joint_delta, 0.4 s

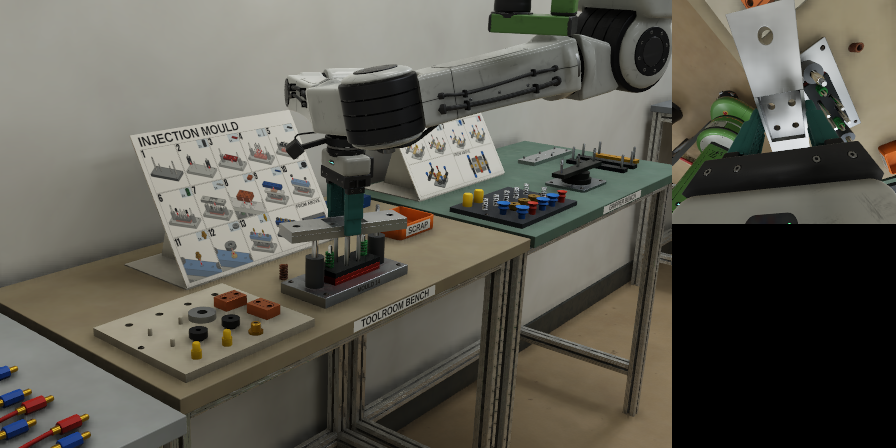R joints -53 81 97 107 -79 -86 77, 745 -14 151, 0 0 -100, 75 -66 0, 56. Torso joints 529. Base. Camera 222 1240 570, 38 -88 -30, -92 -40 2

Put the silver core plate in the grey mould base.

R613509454499475459172489 T499
